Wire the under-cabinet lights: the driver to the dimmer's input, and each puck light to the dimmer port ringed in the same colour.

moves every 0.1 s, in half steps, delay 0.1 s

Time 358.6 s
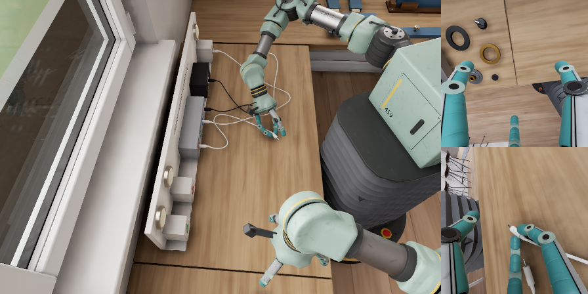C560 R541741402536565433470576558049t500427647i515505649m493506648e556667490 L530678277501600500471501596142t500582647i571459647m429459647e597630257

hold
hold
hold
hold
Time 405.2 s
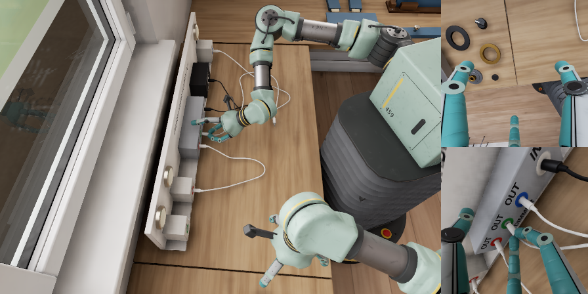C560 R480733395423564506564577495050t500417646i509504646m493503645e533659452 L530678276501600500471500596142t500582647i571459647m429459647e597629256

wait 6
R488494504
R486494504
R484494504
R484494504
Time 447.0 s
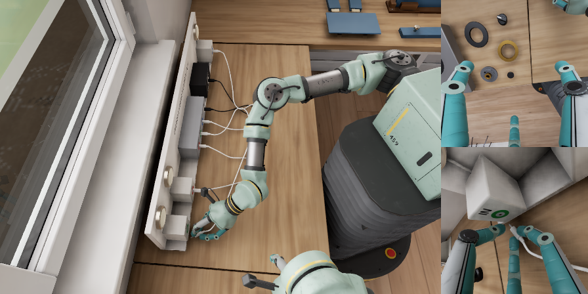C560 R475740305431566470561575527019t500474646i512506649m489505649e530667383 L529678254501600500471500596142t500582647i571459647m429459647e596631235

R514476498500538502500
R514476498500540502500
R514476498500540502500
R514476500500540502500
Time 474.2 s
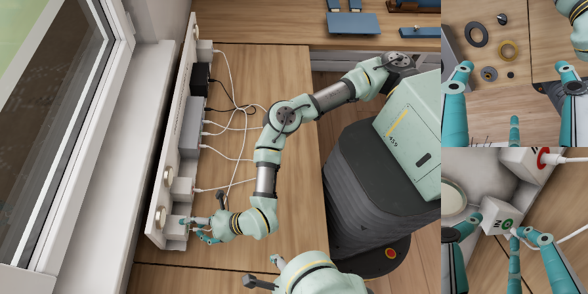C560 R474732305425565510565576491045t500433646i511506648m489507648e536671365 L529678254501600500471500596142t500582647i571459647m429459647e596631235

hold
hold
hold
hold
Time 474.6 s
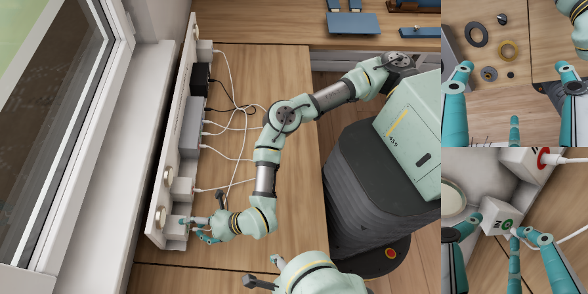C560 R474732305425566510565575491045t500433646i511506648m489507648e536671365 L529678254501600500471500596142t500582647i571459647m429459647e596631235

Ri495499498m504498498
Ri494497498m505497498
Rm506497498
Ri496497499m504497499
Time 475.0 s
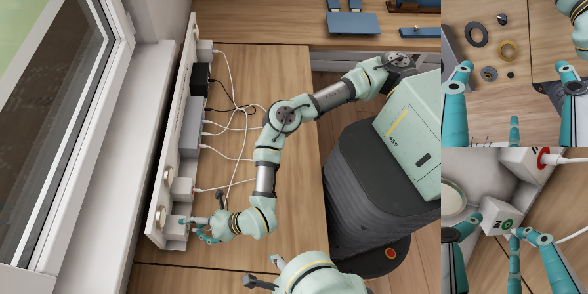C560 R474732305425566510565575491042t500433646i508505647m492505647e536671365 L529678254501600500471500596142t500582647i571459647m429459647e596631235

hold
hold
hold
R504498502
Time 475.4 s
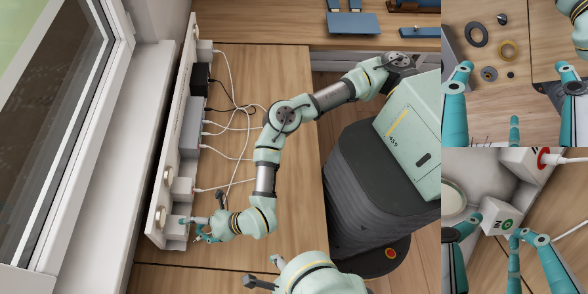C560 R474732305425566510565575491038t500433646i506503647m493503647e536671365 L529678254501600500471500596142t500582647i571459647m429459647e596631235

R506498502
R508498504500494500500
R510496504500486500500e492492518
R512496506500476500500
R514494504500466500500
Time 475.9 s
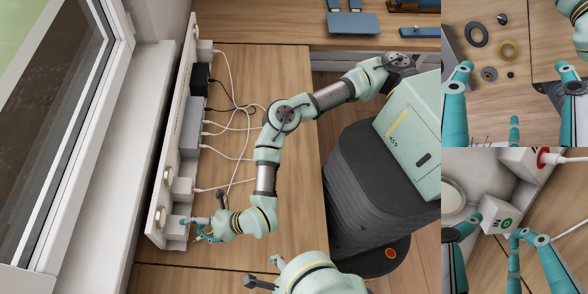C560 R475732305425566509565575493038t500433646i506503647m493503647e535670366 L529678254501600500471500596142t500582647i571459647m429459647e596631235

R514496506500460500500
R516496506498458500500
R516496504498456500500
R516496502498456500500
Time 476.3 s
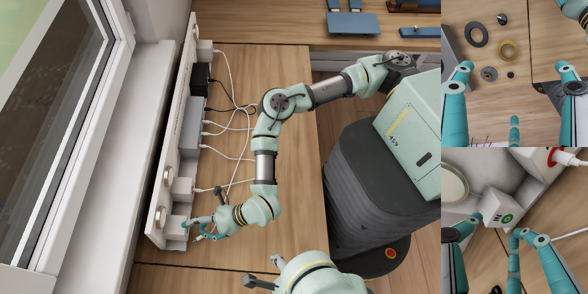C560 R477731305425566494565575506038t500433646i506503647m493503647e532668375 L529678254501600500471500596142t500582647i571459647m429459647e596631235

R516496502500456500500
R514496502500458502500
R512494502500460502500
R510496502498464500500
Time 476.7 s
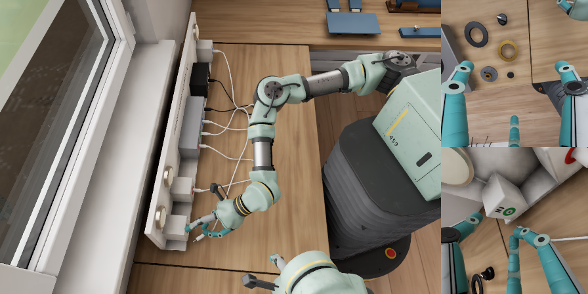C560 R479731305428565476562576521038t500433646i506503647m493503647e529667385 L529678254501600500471500596142t500582647i571459647m429459647e596631235

R510496502498472500500
R508496502500480500500
R506496502500488500500
hold
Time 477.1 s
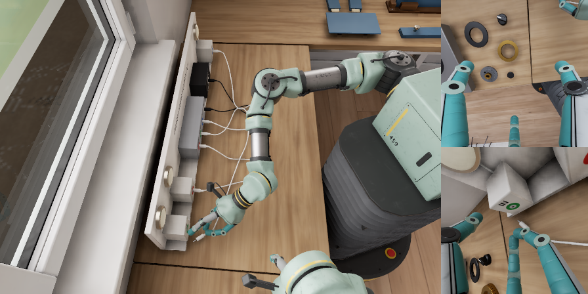C560 R481731305433565464557576531038t500433646i506503647m493503647e528667391 L529678254501600500471500596142t500582647i571459647m429459647e596631235

hold
hold
hold
Rt500526500i507505500m493505500
Rt500527501
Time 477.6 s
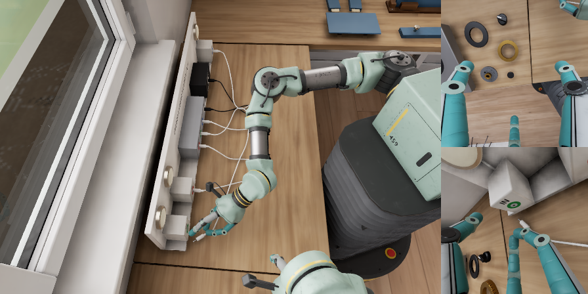C560 R481731304434565462557576533038t500433646i506503647m493503647e528666392 L529678254501600500471500596142t500582647i571459647m429459647e596631235

Rt500524500i507505500m493505500
Rt500519500i505503500
Rt500515499
hold
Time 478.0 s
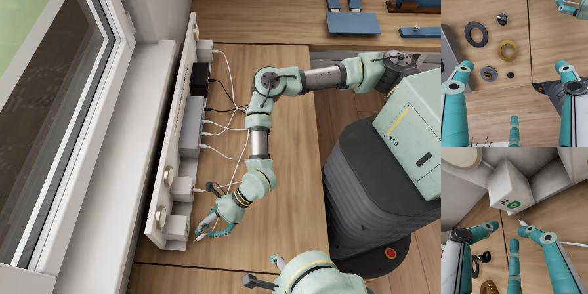C560 R481731305434565462557576533027t500467647i514508647m486508647e528666392 L529678254501600500471500596142t500582647i571459647m429459647e596631235

hold
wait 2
R496502500
R490508498
R482520496
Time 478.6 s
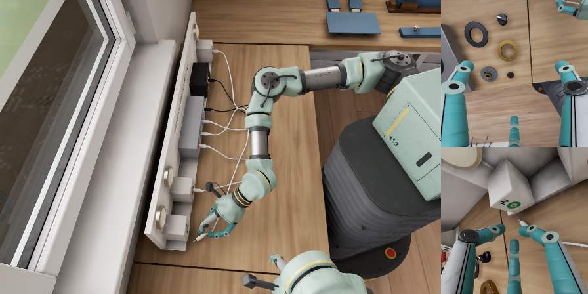C560 R481731304434565462557576533024t500473646i515509647m485508647e528666392 L529678254501600500471500596142t500582647i571459647m429459647e596631235

R476530494
R476538494
R478540496
R484534498
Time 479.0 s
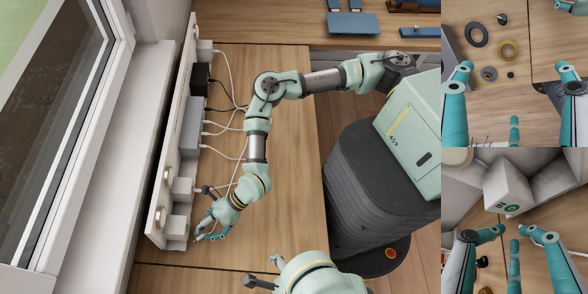C560 R477736303434565462557576533024t500473646i515509647m485508647e529670390 L529678254501600500471500596142t500582647i571459647m429459647e596631235

R490524500
R496514500
hold
hold
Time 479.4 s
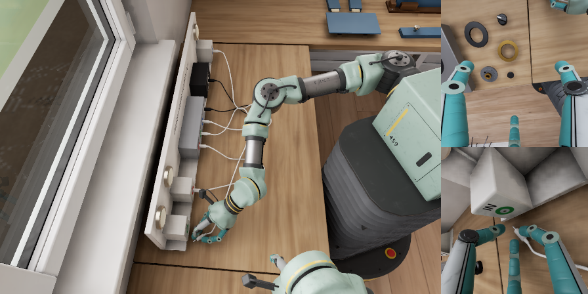C560 R475741303434565462557576533024t500473646i515509647m485508647e529674388 L529678254501600500471500596142t500582647i571459647m429459647e596631235

R502498502
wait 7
R502500502
R502502502
R502506502500498500500
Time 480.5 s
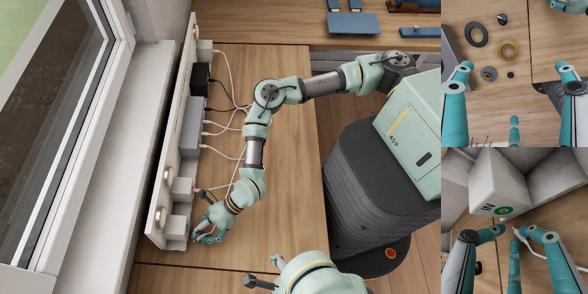C560 R475741303434565462557576533024t500473646i515509647m485508647e529674388 L529678254501600500471500596142t500582647i571459647m429459647e596631235

R504506502
R504506504
R504506504
R504506504500498500500
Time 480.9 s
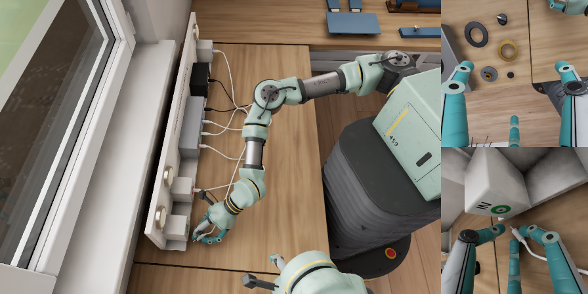C560 R475743303435565462556576533024t500473646i515509647m485508647e529675388 L529678254501600500471500596142t500582647i571459647m429459647e596631235

R502504502
R502502502
hold
Ri500501500m500502500
Ri500502500m500503500
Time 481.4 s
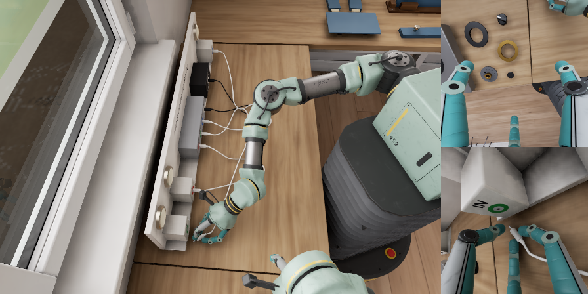C560 R475743303435565461556576534024t500473646i515508646m485508646e529676389 L529678254501600500471500596142t500582647i571459647m429459647e596631235

Ri499503500m500504500
Ri499504500m500505500
Ri490498499m509498499
Rm509498500
Ri494498500m506499501
Ri496501500m505502500
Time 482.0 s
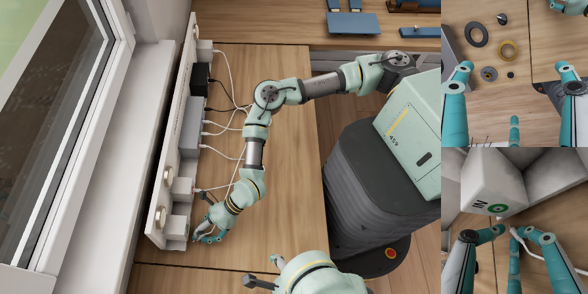C560 R475744303435565461556576534019t500473646i511506647m488506647e529676389 L529678254501600500471500596142t500582647i571459647m429459647e596631235

Ri495502499
Rm504503500
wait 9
R500498502
R500494502
R502488502
R506484502
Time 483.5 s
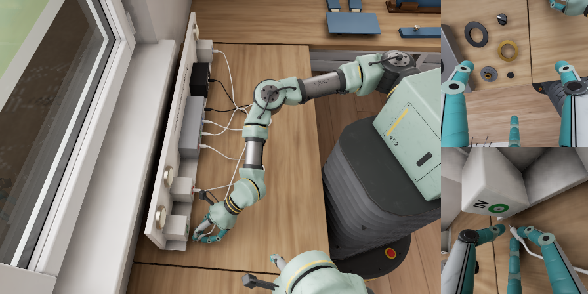C560 R475743303435565461556576534020t500474646i511508648m488508649e529675389 L529678254501600500471500596142t500582647i571459647m429459647e596631235

R510484500498498500500
R516488496498496500500m505500498
R522492488500492500500m505499498
R530492480500488500500m505498498
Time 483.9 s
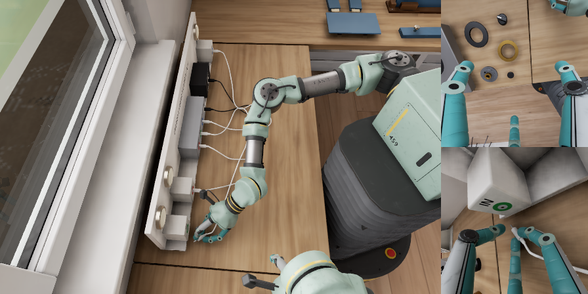C560 R477741303435565460556576534021t500474646i511508648m488509649e529674389 L529678254501600500471500596142t500582647i571459647m429459647e596631235

R538494472500486500500
R542494466500484500500
R542494458500482500500
R540494454500480500500
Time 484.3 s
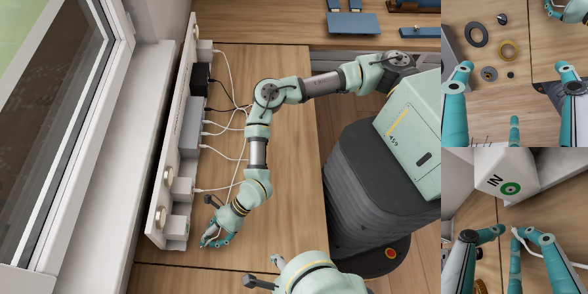C560 R482741298439565456553576538021t500474646i511508648m488509649e529674388 L529678254501600500471500596142t500582647i571459647m429459647e596631235

R536496452500480500500e506496468
R534496452500480500500
R532496452498480502500
R532496452498480500500
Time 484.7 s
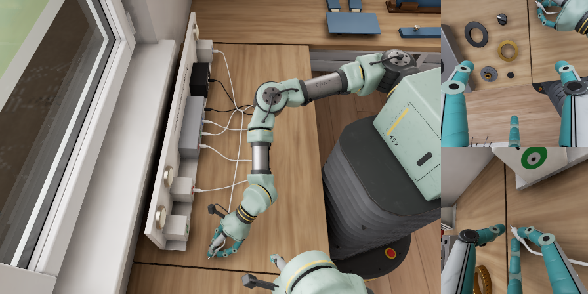C560 R488741290444566449548576544021t500474646i511508648m488509649e530673384 L529678254501600500471500596142t500582647i571459647m429459647e596631235

R532498452498482500500
R532496450500482500500
R530496448500482500500
R528496448500480500500
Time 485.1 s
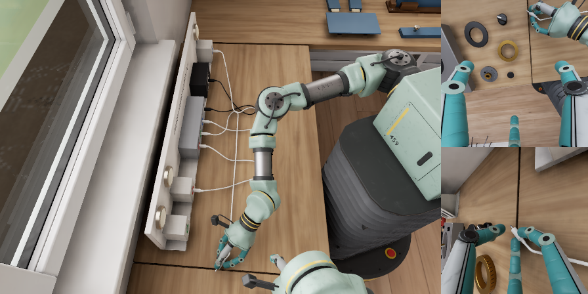C560 R493741282449565444544576548021t500474646i511508648m488509649e531673380 L529678254501600500471500596142t500582647i571459647m429459647e596631235

R522496452500482500500
R522496458500484500500
R516496468498488500500
R512496478498492500500
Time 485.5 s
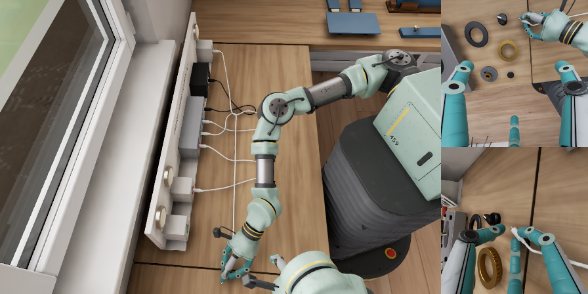C560 R497741273456565439538576553021t500474646i511508648m488509649e533672373 L529678254501600500471500596142t500582647i571459647m429459647e596631235

R508498490
hold
R504498500
hold
hold
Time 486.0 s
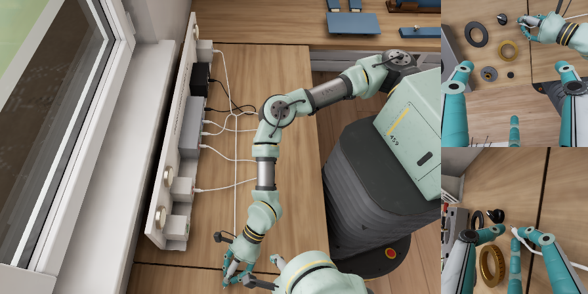C560 R498741271457565437537576553021t500474646i511508648m488509649e533672372 L529678254501600500471500596142t500582647i571459647m429459647e596631235

hold
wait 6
R502496506500502500500
R502496510500506500500
R502496518500514500500
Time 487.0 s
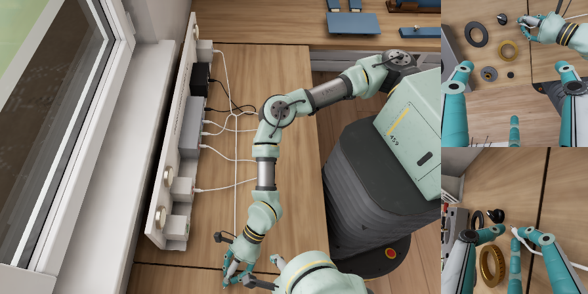C560 R498741272457565438538576553021t500474646i511508648m488509649e533672372 L529678254501600500471500596142t500582647i571459647m429459647e596631235

R502498524500520500500
R502498528500526500500
R500496532500530502500
R500496536500534502500
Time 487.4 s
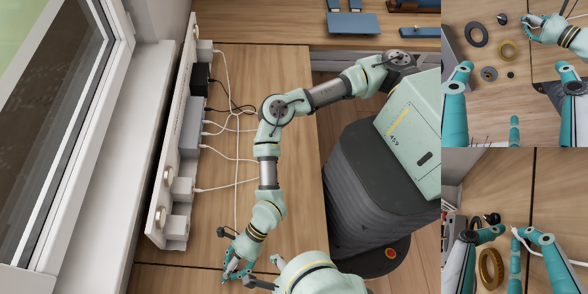C560 R497741275450565443543576549021t500474646i511508648m488509649e533673373 L529678254501600500471500596142t500582647i571459647m429459647e596631235

R498496538500534500500
R496496538500534500500
R496496538500534500500
R494496536500534500500
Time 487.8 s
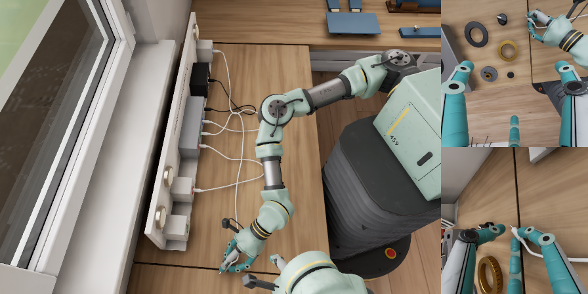C560 R496741282439565455552576539021t500474646i511508648m488509649e533675374 L529678254501600500471500596142t500582647i571459647m429459647e596631235

R494496534500534500500
R492496534500534500500
R492498534500536500500
R490498534500536500500
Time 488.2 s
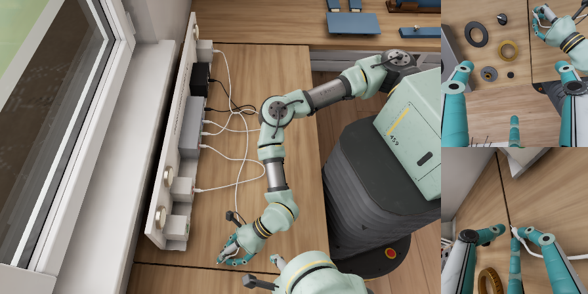C560 R495740287432565467559576528021t500474646i511508648m488509649e533676373 L529678254501600500471500596142t500582647i571459647m429459647e596631235

R490498534500534500500
R488496532500534500500
R488496532500534502500e508500476
R486496530502534502500
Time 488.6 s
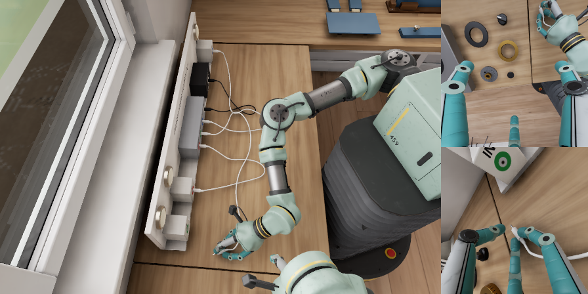C560 R492741292427565480563576517021t500474646i511508648m488509649e534676370 L529678254501600500471500596142t500582647i571459647m429459647e596631235

R486496532502534500500
R484496532500534500500
R484496532500534500500
R482498530500534500500
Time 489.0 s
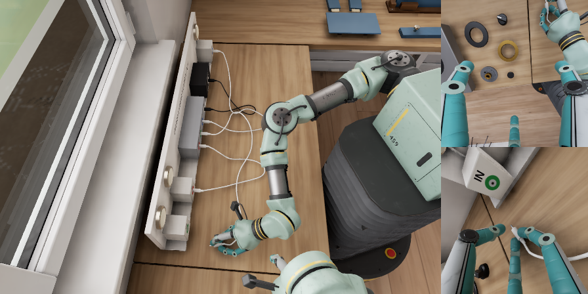C560 R490740296425565492565576507021t500474646i511508648m488509649e535676368 L529678254501600500471500596142t500582647i571459647m429459647e596631235

R480498530500534500500
R480498528500524500500
R478496528
R478496526500506500500
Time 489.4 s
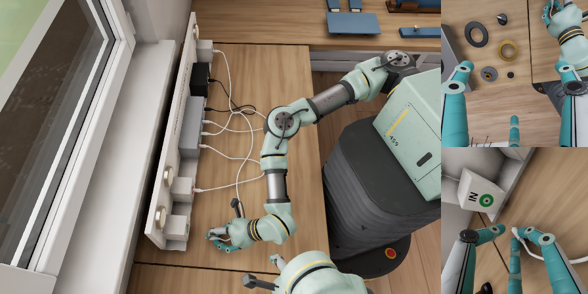C560 R486741301424565505565576496021t500474646i511508648m488509649e537677365 L529678254501600500471500596142t500582647i571459647m429459647e596631235

R478496522
R484496516
R488496510
hold
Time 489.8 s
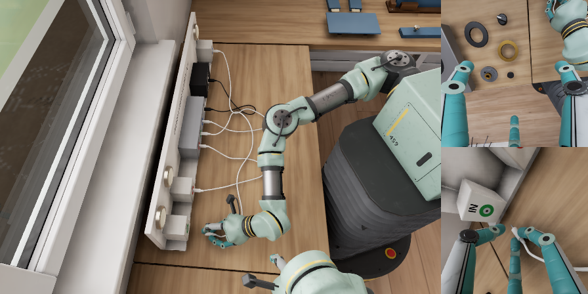C560 R483741304424565506565576495021t500474646i511508648m488509649e536677367 L529678254501600500471500596142t500582647i571459647m429459647e596631235

R498496504
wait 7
R502500504
R504504504
R504508504
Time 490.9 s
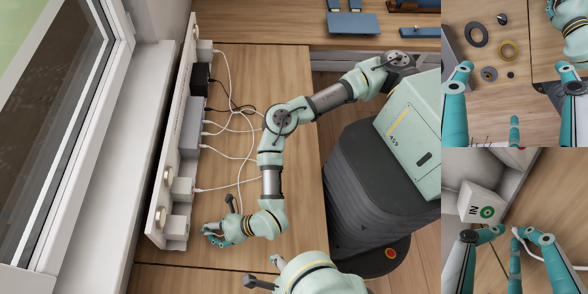C560 R482740304424565506565576495021t500474646i511508648m488509649e536677367 L529678254501600500471500596142t500582647i571459647m429459647e596631235

R502510502
R502510502
R502508502
R502506502
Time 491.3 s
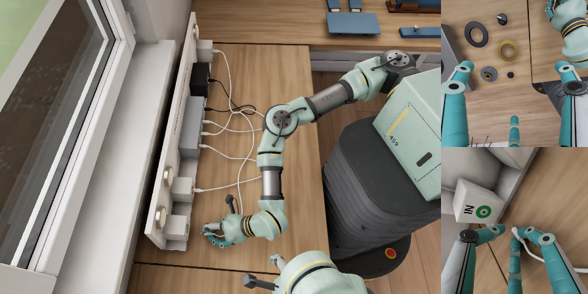C560 R482742304425565506565576495021t500474646i511508648m488509649e536678367 L529678254501600500471500596142t500582647i571459647m429459647e596631235

hold
hold
hold
Rt500487500i502501500m500501500
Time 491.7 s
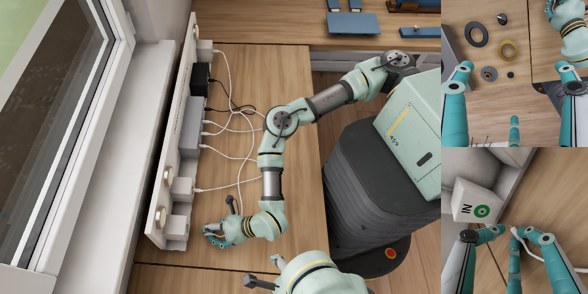C560 R482743304424565506565576495019t500474646i511507648m488507649e536679367 L529678254501600500471500596142t500582647i571459647m429459647e596631235

Rt500477502i504502500
Rt500476502i504504500m500501500
Rt500476499i503504500
Rt500480498i501504501m500502501
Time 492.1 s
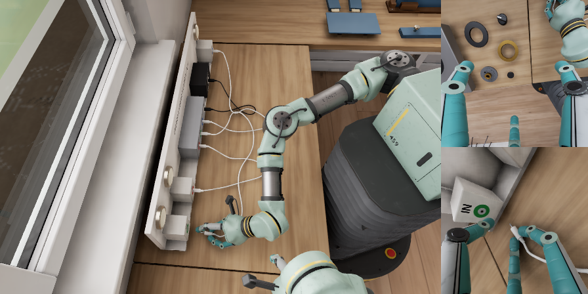C560 R482743304424565506565576495037t500449648i514508647m488507648e536679367 L529678254501600500471500596142t500582647i571459647m429459647e596631235

R502498504i500504502
Rt500493500i497504503m499503502
Ri495503501
Ri495503501
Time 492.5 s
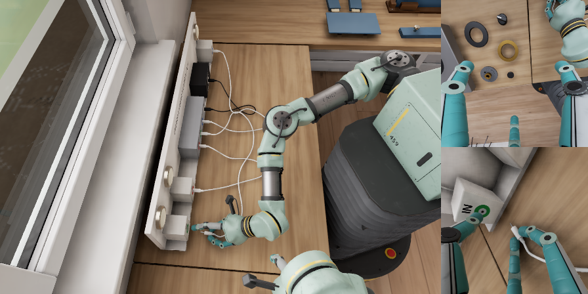C560 R482743304424565506565576495049t500432647i513509649m488507649e536679367 L529678254501600500471500596142t500582647i571459647m429459647e596631235

Rm500503500
hold
hold
Ri504501499m502499499
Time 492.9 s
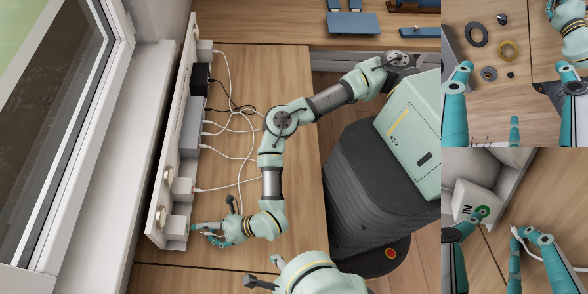C560 R482743305424565506565576495049t500432647i511508649m487508649e536679367 L529678254501600500471500596142t500582647i571459647m429459647e596631235

Ri508502500m503499498
Ri508502499m504499497
Ri506503499
Ri503504500m502501500
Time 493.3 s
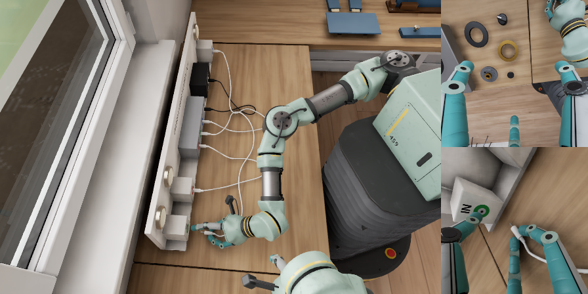C560 R482743304424565506565576495049t500432647i516508647m490506647e536679367 L529678254501600500471500596142t500582647i571459647m429459647e596631235

Ri498504501m499501502
Ri492504502m498501502
Ri489503500m498500501
Ri488504500m497500501
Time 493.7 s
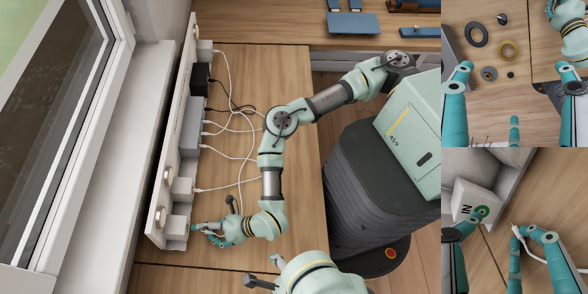C560 R482743305424565506565576495049t500432647i514508648m489507649e536679367 L529678254501600500471500596142t500582647i571459647m429459647e596631235

Ri489504499m498501500
Ri492504499
Ri497504499m504502499
Ri502504499m508502498
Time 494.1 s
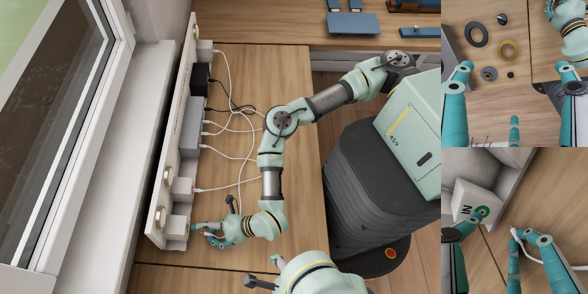C560 R482743305424565506565576495048t500432647i508508648m484507649e536679367 L529678254501600500471500596142t500582647i571459647m429459647e596631235

Ri493494495m517495492
Ri492493495
Ri490495495m513496494
Ri488498495m509499496
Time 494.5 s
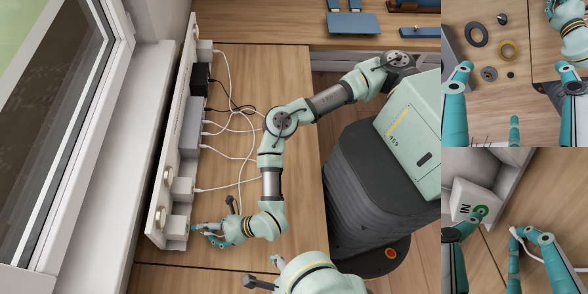C560 R482744304425565506565576495045t500432647i511505647m489504647e536679367 L529678254501600500471500596142t500582647i571459647m429459647e596631235

Ri488500495
hold
hold
hold
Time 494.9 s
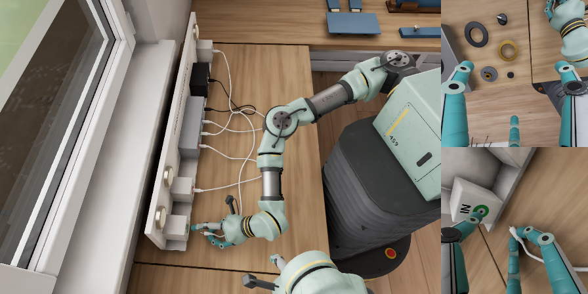C560 R482743304425565506565576495046t500432647i511506647m488505647e536679367 L529678254501600500471500596142t500582647i571459647m429459647e596631235

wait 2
R502494502
R502490502
R502486502
R502484502
R502486504
